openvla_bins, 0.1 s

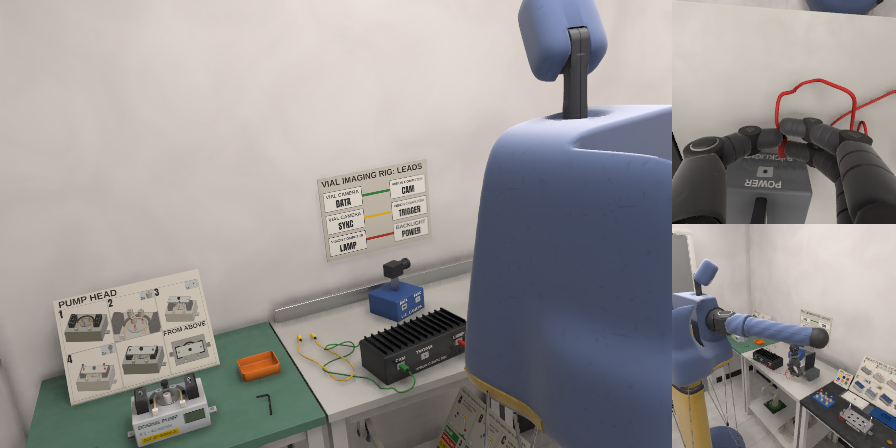R 574 255 1754, 7 91 40, -93 21 -31, 0, tips 0 -14 159, 15 4 160, -15 12 160. Base. Camera 860, -11 -95 -29

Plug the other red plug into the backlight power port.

131 129 133 128 128 128 0 128 128 129 128 129 129 128 129 129 128 128 128
